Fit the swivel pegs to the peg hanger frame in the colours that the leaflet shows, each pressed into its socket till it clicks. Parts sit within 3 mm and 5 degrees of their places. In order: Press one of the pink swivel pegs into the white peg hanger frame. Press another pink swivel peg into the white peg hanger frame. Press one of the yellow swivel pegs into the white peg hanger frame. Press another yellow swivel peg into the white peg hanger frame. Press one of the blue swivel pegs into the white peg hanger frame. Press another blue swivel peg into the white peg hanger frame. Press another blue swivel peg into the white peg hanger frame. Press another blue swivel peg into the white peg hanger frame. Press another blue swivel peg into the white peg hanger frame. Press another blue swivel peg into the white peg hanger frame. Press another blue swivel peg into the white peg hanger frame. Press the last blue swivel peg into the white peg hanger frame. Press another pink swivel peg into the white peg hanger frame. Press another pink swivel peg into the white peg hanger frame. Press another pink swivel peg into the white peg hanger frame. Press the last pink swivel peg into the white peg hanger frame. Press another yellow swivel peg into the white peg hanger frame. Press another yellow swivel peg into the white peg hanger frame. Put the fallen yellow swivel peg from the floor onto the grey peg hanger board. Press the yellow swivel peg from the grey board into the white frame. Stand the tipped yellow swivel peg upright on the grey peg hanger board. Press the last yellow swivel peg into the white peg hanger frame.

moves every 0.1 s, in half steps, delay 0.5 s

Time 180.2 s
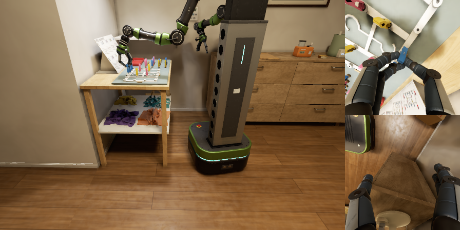C529 R574579741506600503449500586126t500425646i512574647m488574647e607493687 L412582597513599504411513456000t500509643i512487646m488500643e507533600

L502488496511500502500
L503482493521502505500
L503482493521502505500
hold
L502494499506500501500
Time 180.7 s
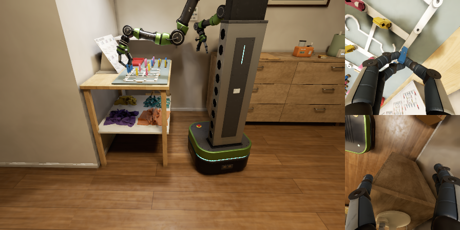C529 R574579741506600503449500586126t500425646i512574647m488574647e607493687 L412582597512599504411513456000t500509644i512487646m488500643e507533600

L502498499
hold
hold
hold
